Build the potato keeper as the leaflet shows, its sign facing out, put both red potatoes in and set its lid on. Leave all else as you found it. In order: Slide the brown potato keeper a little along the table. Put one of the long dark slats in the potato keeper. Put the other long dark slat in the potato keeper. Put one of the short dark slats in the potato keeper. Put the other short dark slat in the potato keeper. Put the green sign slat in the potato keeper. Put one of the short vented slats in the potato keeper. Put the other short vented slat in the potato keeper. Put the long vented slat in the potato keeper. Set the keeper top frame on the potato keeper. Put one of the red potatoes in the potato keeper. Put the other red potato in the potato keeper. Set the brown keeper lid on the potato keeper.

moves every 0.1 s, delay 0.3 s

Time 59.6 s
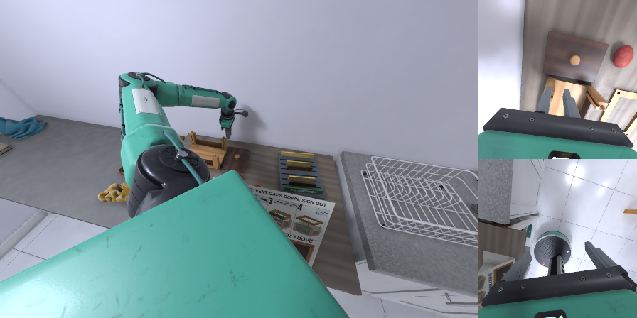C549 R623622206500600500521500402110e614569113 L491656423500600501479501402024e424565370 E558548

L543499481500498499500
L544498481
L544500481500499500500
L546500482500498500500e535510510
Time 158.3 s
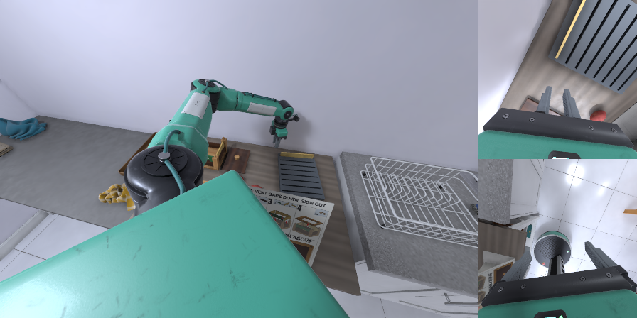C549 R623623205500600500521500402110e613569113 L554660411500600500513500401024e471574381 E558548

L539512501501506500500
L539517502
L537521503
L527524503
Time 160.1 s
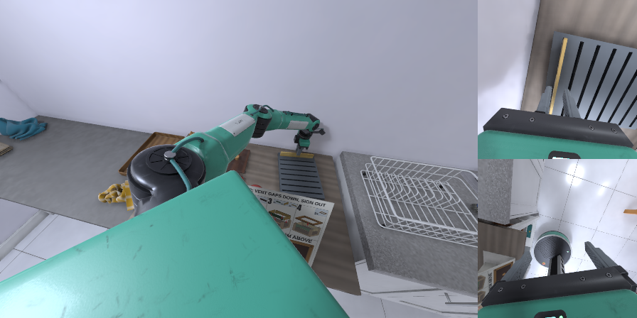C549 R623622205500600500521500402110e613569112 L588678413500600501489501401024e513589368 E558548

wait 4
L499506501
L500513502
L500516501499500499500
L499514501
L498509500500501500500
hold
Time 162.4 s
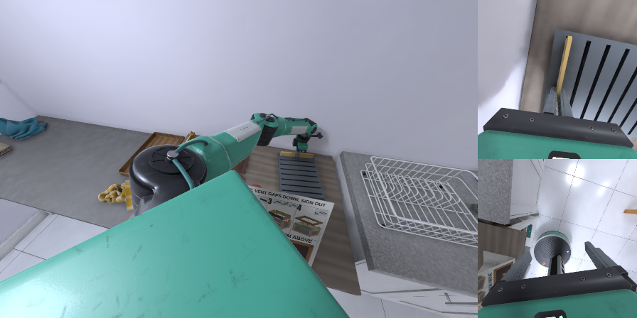C549 R623622205500600500521500402110e613569113 L589685414500600500488500401005e518594363 E558548

L483459497
L474464497
L467467498e460477517
L463469498
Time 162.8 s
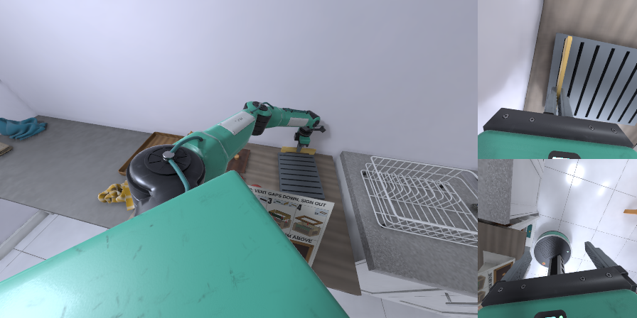C549 R622622205500600500521500402110e613569112 L588673414500600500488500401005e511586370 E558548

L462472499
L461476501
L459482503
L457488505500501500500
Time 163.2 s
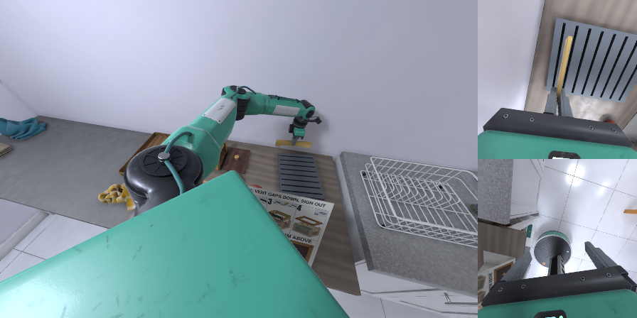C549 R623623205500600500521500402110e613569112 L573658413500600500488500401005e487575379 E558548

L455494507500502500500
L453497508
L452500510500501500500e465494499
L453501511500502500500
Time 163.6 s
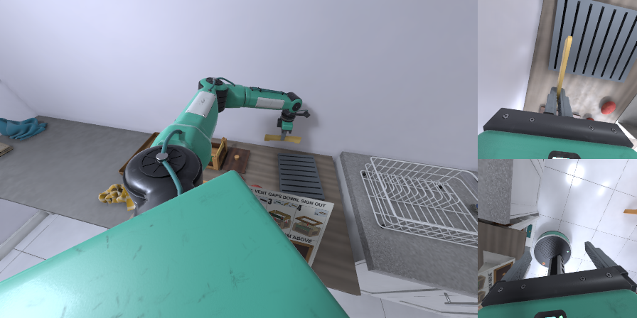C549 R623623205500600500521500402110e613569112 L556651415501600500487500401005e469571381 E558548

L454499510
L454498508500502500500
L454498508
L454498509500502500500
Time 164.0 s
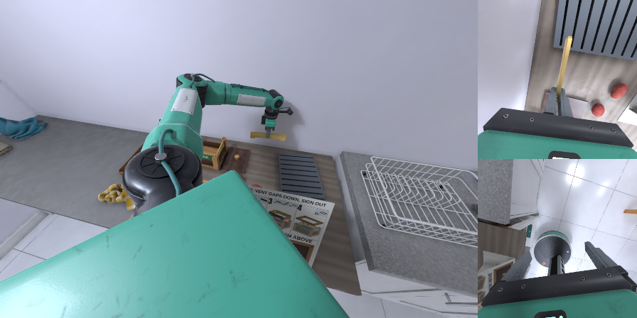C549 R623622205500600500521500402110e614569112 L536651420501600500484500401005e453568380 E558548

L453498509
L452498509500501500500
L452499509500501501500
L452499508500502501500
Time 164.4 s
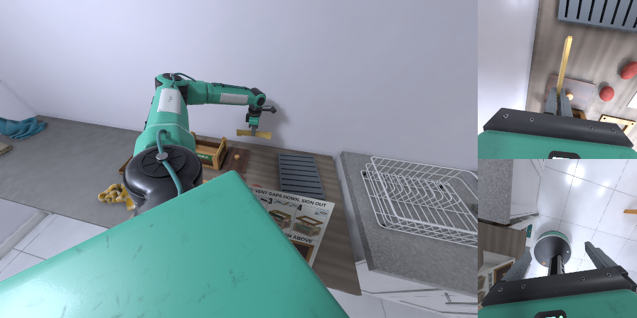C549 R623622205500600500521500402110e614569113 L516650424501600500482500402005e438567376 E558548

L454499508500502500500
L455498508
L455499508500501500500
L455500509500502500500
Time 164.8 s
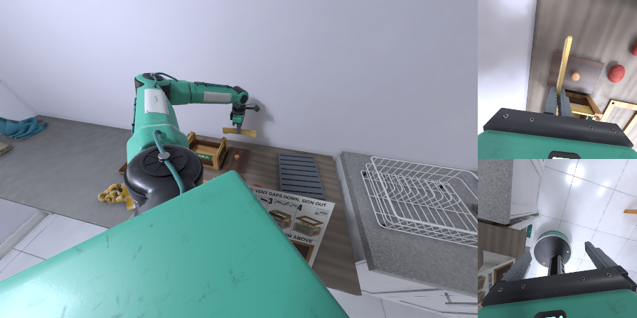C549 R623622205500600500521500402110e614569113 L495650428500600500479500402005e426565371 E558548

L455500509500502500500
L454499509
L453499509501501500500
L455500509501502500500
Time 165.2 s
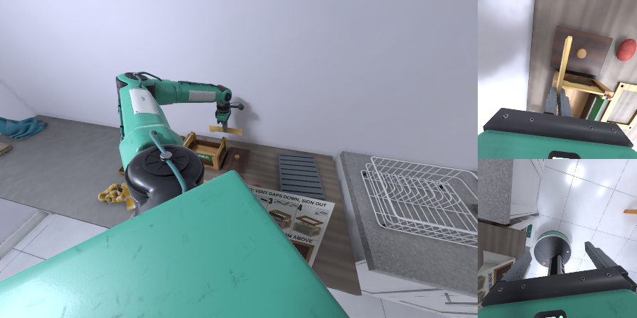C549 R623622206500600500521500402110e614569113 L476651433501600500477500403005e417563366 E558548

L462503506
L473506504500501501500
L486510501
L496512499
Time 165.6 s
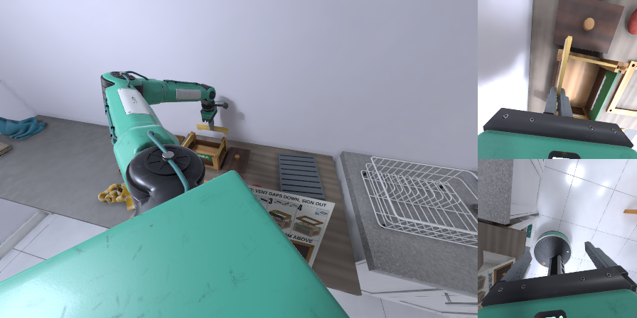C549 R623622206500600500521500402110e614569113 L459651437501600500475501403005e412561363 E558548

L500508498
hold
hold
hold
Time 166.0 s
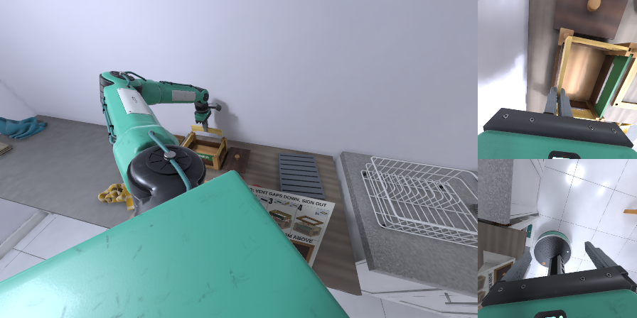C549 R623622206500600500521500402110e614569113 L452656438500600500474500403005e412561363 E558548

hold
hold
L501498499
L501498499
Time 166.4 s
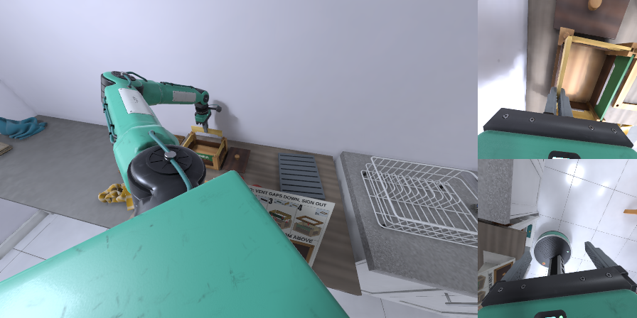C549 R623622206500600500521500402110e614569113 L452656438500600500474500403005e413561363 E558548

hold
hold
hold
hold
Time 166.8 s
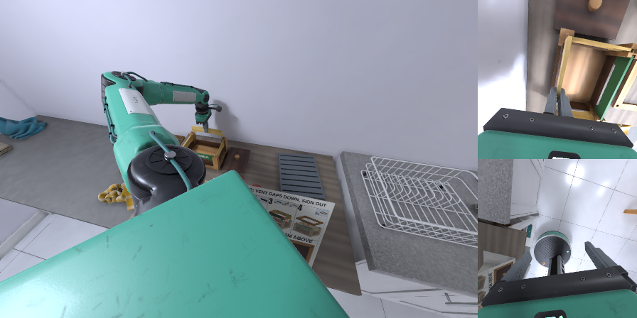C549 R623622206500600500521500402110e614569113 L452656438500600500474500403005e413561363 E558548

hold
hold
hold
L500505499
L500510499
L500507499
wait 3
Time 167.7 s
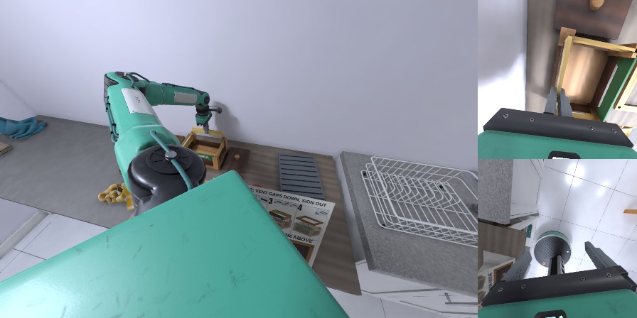C549 R623622206500600500521500402110e614569113 L452659438500600500474500403005e414561364 E558548

hold
hold
hold
hold
hold
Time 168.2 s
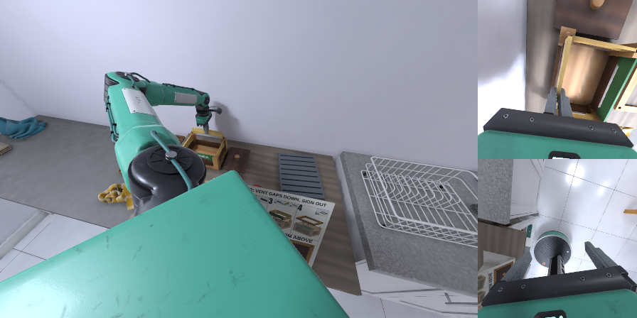C549 R623622206500600500521500402110e614569113 L452659438500600500474500403005e414561364 E558548

hold
L500500498
L500501498
L500502498
L500502499
L500502499
L500502499
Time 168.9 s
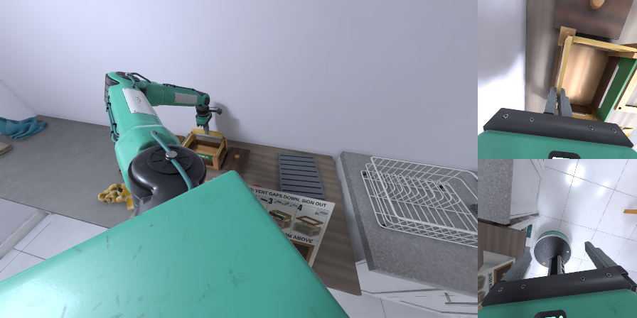C549 R623622206500600500521500402110e614569113 L452660438500600500474500403005e414562364 E558548

L500502499
L500503499
hold
hold
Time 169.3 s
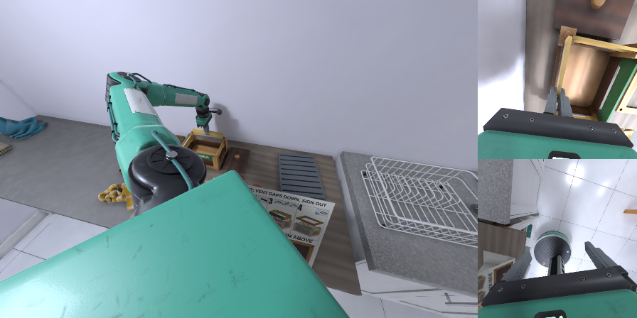C549 R623622206500600500521500402110e614569113 L452661438501600500475500403005e415562365 E558548

hold
hold
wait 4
L500501499
hold
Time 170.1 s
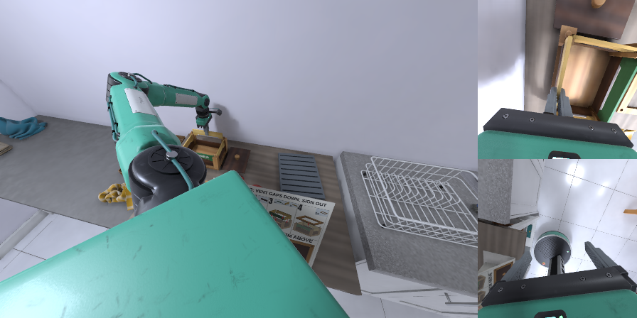C549 R623622206500600500521500402110e614569113 L452662438501600500475500403005e415562365 E558548

L500500499
hold
hold
hold
hold
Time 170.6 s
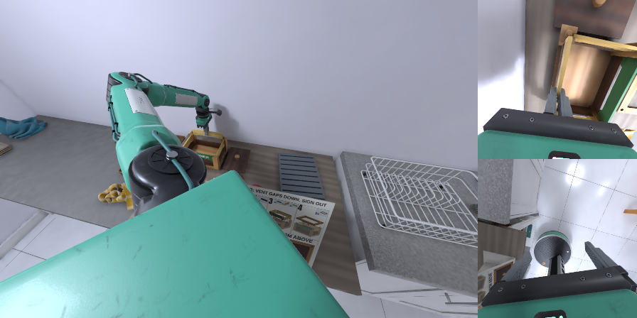C549 R623622206500600500521500402110e614569113 L452662438501600500474500403005e415562365 E558548

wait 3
L500501498500500499500
L500505498
L500510498
L500513499
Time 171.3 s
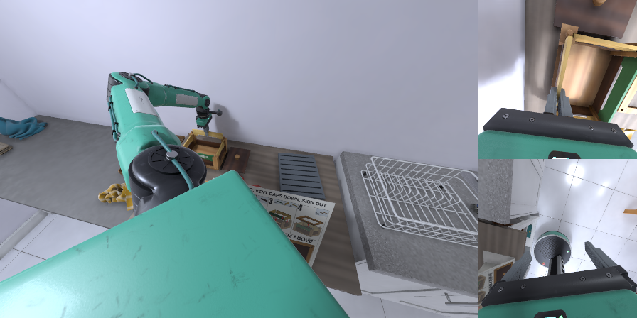C549 R623622206500600500521500402110e614569113 L452662438500600500474500403005e415562365 E558548

L500515499
L500514499
L500510499
L500506498
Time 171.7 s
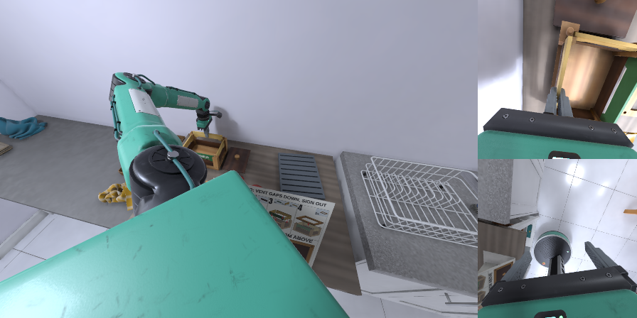C549 R623622206500600500521500402110e614569113 L452668438501600500474500403005e418563367 E558548

L500502498
hold
hold
hold
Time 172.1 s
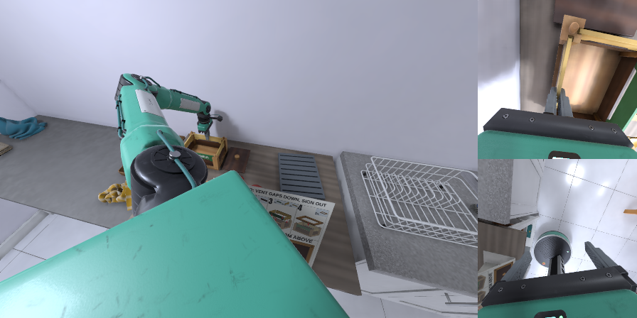C549 R623622206500600500521500402110e614569113 L452672438500600500475500403005e419564368 E558548

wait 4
L500501499500500498519
hold
hold
hold
